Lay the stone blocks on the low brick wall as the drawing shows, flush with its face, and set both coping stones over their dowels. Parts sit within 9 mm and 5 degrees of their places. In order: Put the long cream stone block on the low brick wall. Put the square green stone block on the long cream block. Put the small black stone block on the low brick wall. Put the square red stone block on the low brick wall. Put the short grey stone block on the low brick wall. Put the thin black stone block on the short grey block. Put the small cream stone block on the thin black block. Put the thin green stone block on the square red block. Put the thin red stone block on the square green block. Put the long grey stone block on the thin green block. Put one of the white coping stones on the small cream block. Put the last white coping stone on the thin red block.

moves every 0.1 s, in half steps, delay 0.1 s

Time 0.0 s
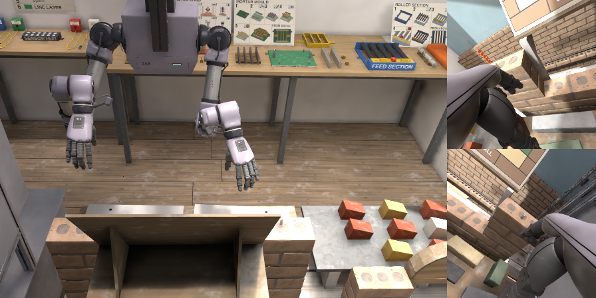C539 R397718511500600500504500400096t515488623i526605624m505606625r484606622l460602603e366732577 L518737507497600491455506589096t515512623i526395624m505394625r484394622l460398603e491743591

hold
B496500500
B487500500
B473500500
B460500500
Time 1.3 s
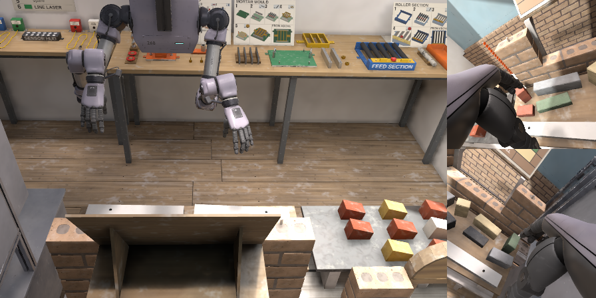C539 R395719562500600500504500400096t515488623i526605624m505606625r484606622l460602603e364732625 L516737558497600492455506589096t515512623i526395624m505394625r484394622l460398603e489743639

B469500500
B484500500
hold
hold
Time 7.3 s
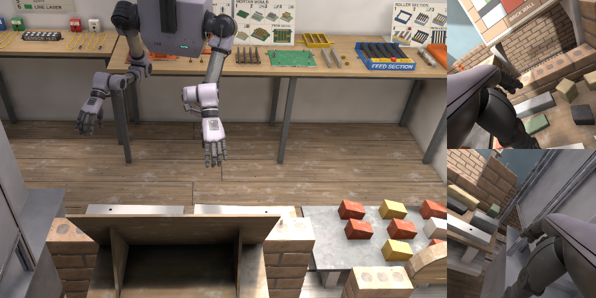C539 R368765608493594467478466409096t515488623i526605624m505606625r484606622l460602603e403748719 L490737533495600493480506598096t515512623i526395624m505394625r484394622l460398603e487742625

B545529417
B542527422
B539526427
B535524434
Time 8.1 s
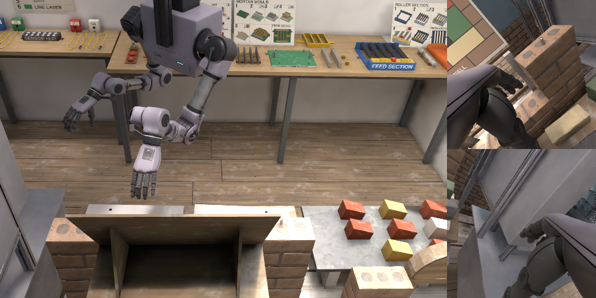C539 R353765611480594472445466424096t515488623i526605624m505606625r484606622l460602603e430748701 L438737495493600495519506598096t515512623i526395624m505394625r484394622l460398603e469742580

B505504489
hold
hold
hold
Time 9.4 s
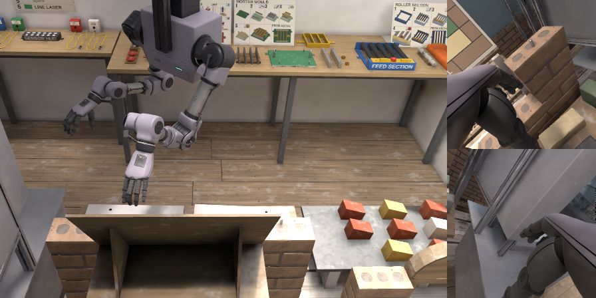C539 R352771612479594473443466425096t515488623i526605624m505606625r484606622l460602603e432752698 L434743494492600495522506597096t515512623i526395624m505394625r484394622l460398603e467747576

R500530500e500534500 L500530500e498532499
hold
hold
hold
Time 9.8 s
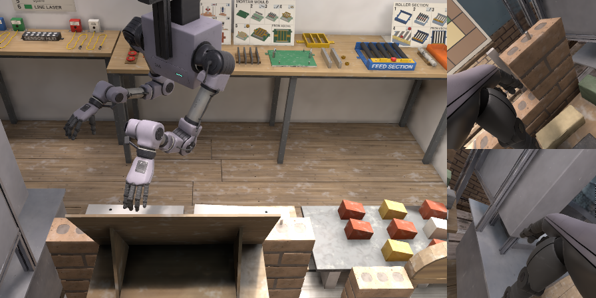C539 R352776612479594473443466425096t515488623i526605624m505606625r484606622l460602603e432759698 L434748494492600495522506597096t515512623i526395624m505394625r484394622l460398603e466754576

hold
hold
L499522496501498504500t500498501i500502501m500502500r500502500l500502501
L497546490501496509500t500496501i500505501m500505500r500505500l501503502
L496574488502494513500t500496501
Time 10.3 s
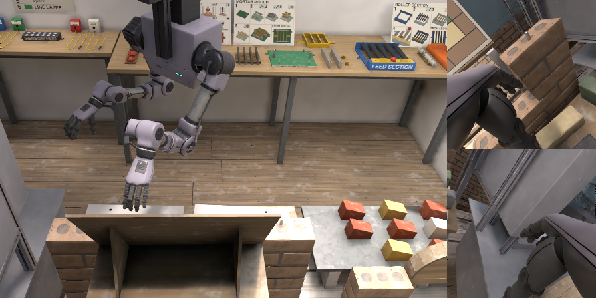C539 R352776612479594473443466425096t515488623i526605624m505606625r484606622l460602603e432759698 L433749494491599495521507598096t515512623i526395625m505394625r484394622l460398603e467754577

L493590485500492517500t500496501i499505500m500505500r500505500
L492600482501490522500t500495500i500504500m500505500r500505500l501504502
L488604481502488524500t500494501i500502500m500501500
L488604481501486528500t500483502i500507501m500504500
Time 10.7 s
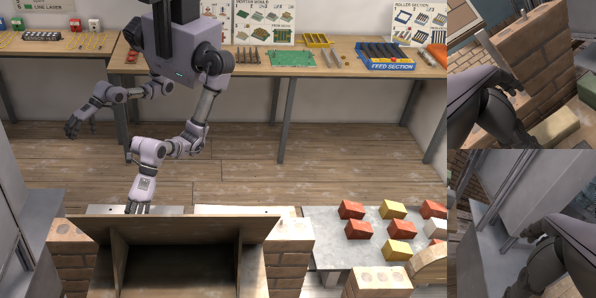C539 R352776612479594473443466425096t515488623i526605624m505606625r484606622l460602603e432759698 L432766491480598496515507599090t515506625i525402625m505401625r485401622l461402606e477759581

L488604481500486530500t500499500i500501500m500502500
L492602482501488526500t500494500i500504500m500503500
L493596483501490522500t500507498i500497499m500500501
L495576485499492515500t500505499m500499500
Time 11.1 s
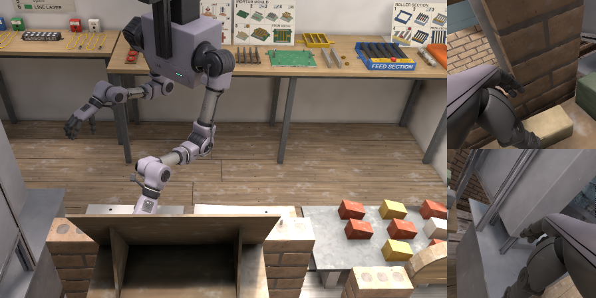C539 R352776612479594473443466425096t515488623i526605624m505606625r484606622l460602603e432759698 L429787487463593495505507600078t515498625i525406626m505404625r485403622l462405607e485762584

L495556492m500499500
L497530497i500499500
hold
hold
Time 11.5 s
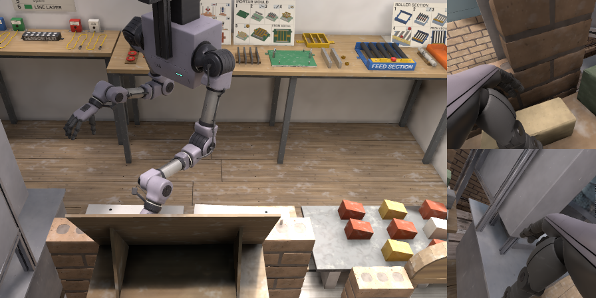C539 R352776612479594473443466425096t515488623i526605624m505606625r484606622l460602603e432759698 L427799484458590494501508600085t515503624i525403625m505403625r485403622l462405607e487762584

hold
L501522498t500498500i500503500m500501500r500502500l500501501
L499544496t500495500i499506500m500505500r500505500l501504502
L501558498t500491500i499509500m500508500r501508500l501507503
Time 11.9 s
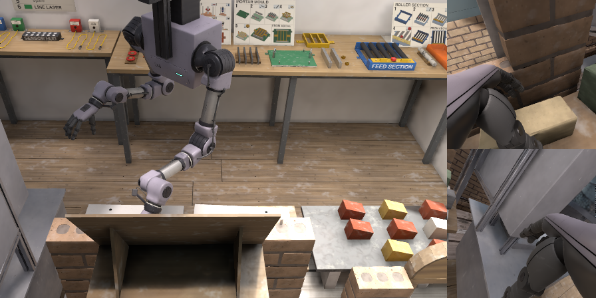C539 R352776612479594473443466425096t515488623i526605624m505606625r484606622l460602603e432759698 L427802484458590494501508600083t515502624i525405625m505403625r485404622l462406607e487762584

L501554498t500490500i499510500m500511500r501510500l502508502
L500544500t500489500i499511500m500511500r501511500l502509501
L500528500t500489500i499511500m500511500r501511500l501503500
L500518506t500501500i499511500m500511500r501511500l499497499
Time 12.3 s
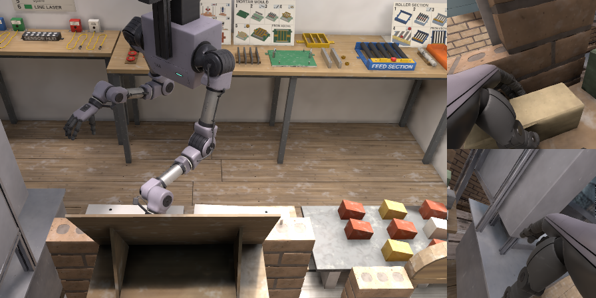C539 R352776612479594473443466425096t515488623i526605624m505606625r484606622l460602603e432759698 L427812483458590494502508600057t515491624i524419625m505418626r486418622l464416610e486762583

L501508504i499511500m500511500r501511500
Li500499500
Lt500485499i500503499m500500499r500501500l501505501
Lt502469495i499509498m500501498r500501500l501505502
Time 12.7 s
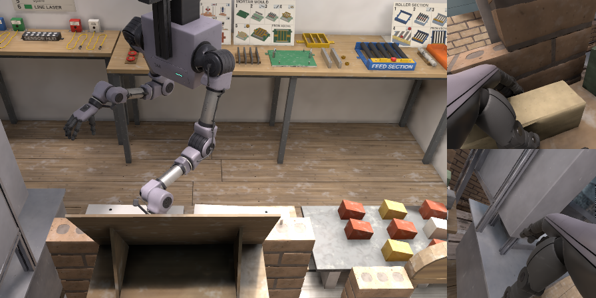C539 R352776612479594473443466425096t515488623i526605624m505606625r484606622l460602603e432759698 L427812483458590493502508600054t515494624i523424626m505425626r487425622l463410609e486762583

Lt503460491i499518496m500505497r500503499l501505501
Lt503463492m500508498
Lt503462491i498520496m500510498
hold
L501502504l500503501
L501492504
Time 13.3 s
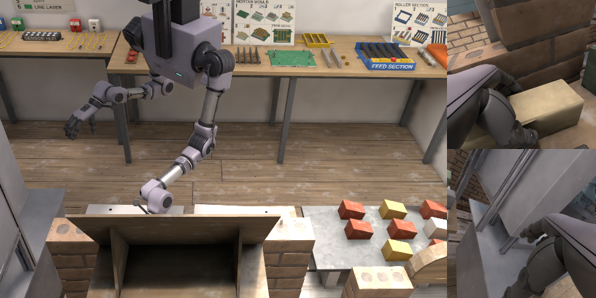C539 R352776612479594473443466425096t515488623i526605624m505606625r484606622l460602603e432759698 L427812483458591494502508600050t515489624i523424625m505423625r487423622l464414609e486762583

L503476503
L506450502499496502500
L508420496l500501500
L515396488
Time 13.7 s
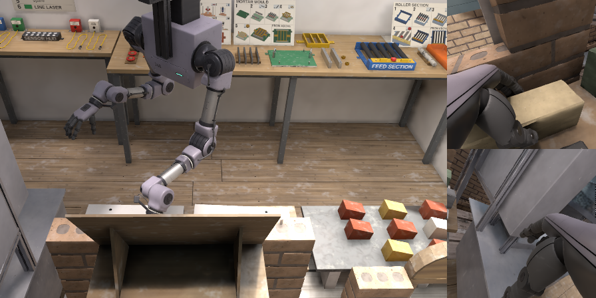C539 R353776613479594473443466425096t515488623i526605624m505606625r484606622l460602603e432759698 L429808485458591494501507600050t515489625i523424625m505424625r487423622l464415610e487762584

L527378489497498501500
L544376495497496501500
L558388498499494502500
L568410495500494500500
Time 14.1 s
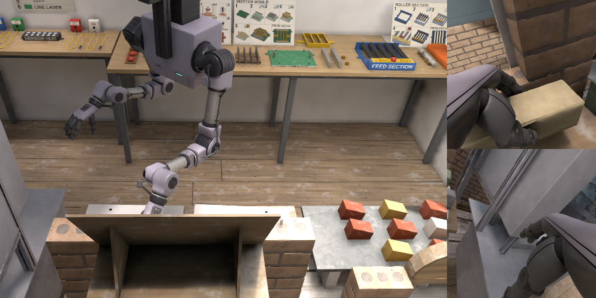C539 R352776613479594473443466425096t515488623i526605624m505606625r484606622l460602603e432759698 L435788485458590492498508600050t514489625i523424625m505424625r487423622l464415610e491763584

L572422483
L565444468500496500500
L552460449t505461490l499501500
L537476426499496502500
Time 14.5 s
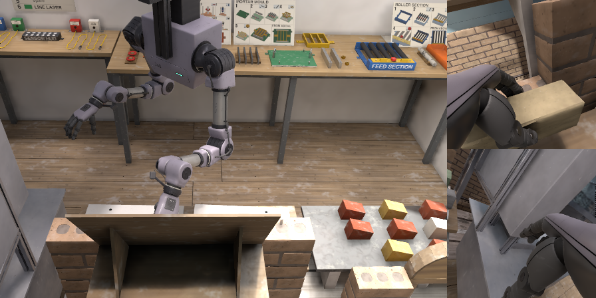C539 R353776613480594473443466425096t515488623i526605624m505606625r484606622l460602603e432759698 L449776481458590491495507600050t514489625i523424625m505424625r487423622l464415610e505762578

L524488411
L507502411498498499500
L494508423t506462490l499501500
L484510445l499501500
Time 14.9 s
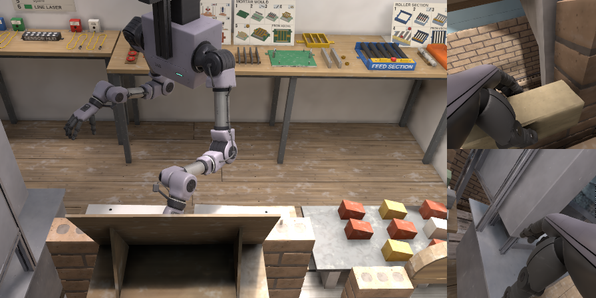C539 R353776613479594473443466425096t515488623i526605624m505606625r484606622l460602603e432759698 L452777464458590490493507600050t514489625i523424625m505423625r487423622l464415609e508756565

L482508466l499501500
L488502481l498501500
Ll498501500
Ll498501500
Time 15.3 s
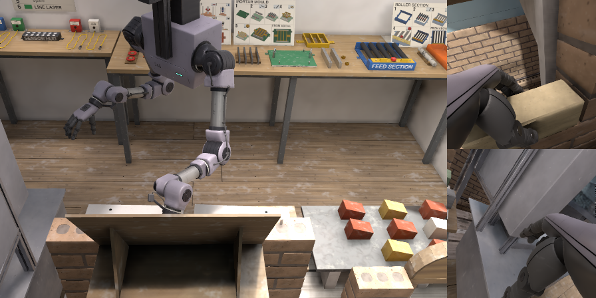C539 R352776613479594473443466425096t515488623i526605624m505606625r484606622l460602603e432759698 L449780458458590490493508599050t515489625i523424626m505423625r487423622l464416609e502754560

Ll498501500
Ll498501500
Ll498501500
L501488496l498501500
L500486494l500502500
hold
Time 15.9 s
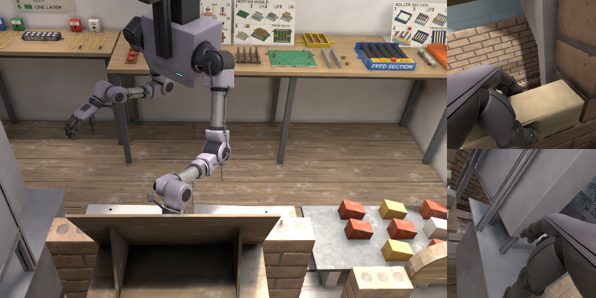C539 R352776613479594473443466425096t515488623i526605624m505606625r484606622l460602603e432759698 L449779458458590490493508599050t515489625i523424626m505423625r487423622l464417609e502754561

hold
Ll500502500
hold
L499494496502500501500
L494498494503500503500l500502500
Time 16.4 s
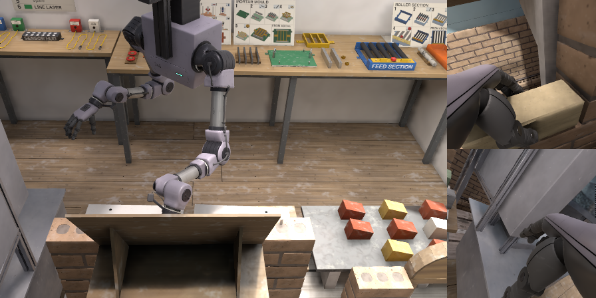C539 R352776613479594473443466425096t515488623i526605624m505606625r484606622l460602603e432759698 L449779458458590490493508599050t515489625i523424626m505423625r487423622l465420609e501754560

L492502493503502503500
L494504494
L499502496
L501498498l500502500
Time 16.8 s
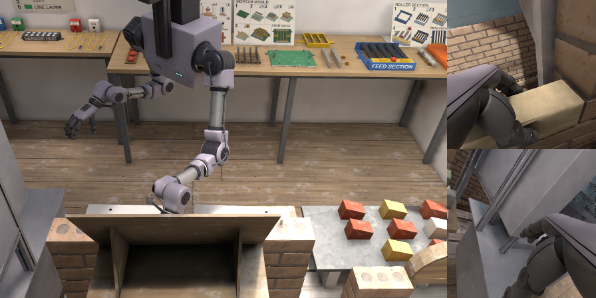C539 R352776613479594473443466425096t515488623i526605624m505606625r484606622l460602603e432759698 L448782457457590492494506600050t515489625i523424626m505423625r487423622l465421609e500754559

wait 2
L501490496t504469494i499516496m500508498r500504499l500501500
L499496497t502488499i500506499m500503499r500502500
Lt500501500i500499500m500499500r500499500l500499500
L501490498
L501470503501504498500i500499500m500499500r500498500l500498500
